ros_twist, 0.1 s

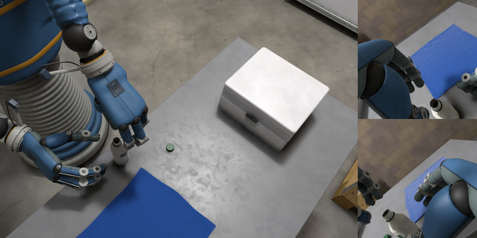R 718 -96 106, 47 82 -34, 87 -50 -1, 88, tips 27 18 198, 37 131 200, 7 132 200, -22 133 194. L 764 -7 194, 1 0 -100, -100 5 -1, 50, tips 26 -37 198, 42 -112 200, 11 -113 199, -18 -65 106. Camera 1142 -229 993, -31 40 -86, 74 67 5

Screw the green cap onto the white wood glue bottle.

right_twist: {linear: {x: 0.000, y: 0.000, z: 0.000}, angular: {x: 0.00, y: 0.00, z: 0.00}}
right_gripper: {position: 0.089}
right_thumb: {thumb_x: 0.000, thumb_y: 0.000, thumb_z: 0.000}
right_index: {index_x: 0.000, index_y: 0.000, index_z: 0.000}
right_middle: {middle_x: 0.000, middle_y: 0.000, middle_z: 0.000}
right_ring: {ring_x: 0.000, ring_y: 0.000, ring_z: 0.000}
left_twist: {linear: {x: 0.118, y: 0.180, z: -0.030}, angular: {x: 0.02, y: 0.00, z: 0.36}}
left_gripper: {position: 0.050}
left_thumb: {thumb_x: 0.000, thumb_y: 0.000, thumb_z: 0.000}
left_index: {index_x: 0.000, index_y: 0.000, index_z: 0.000}
left_middle: {middle_x: 0.000, middle_y: 0.000, middle_z: 0.000}
left_ring: {ring_x: 0.000, ring_y: 0.000, ring_z: 0.000}
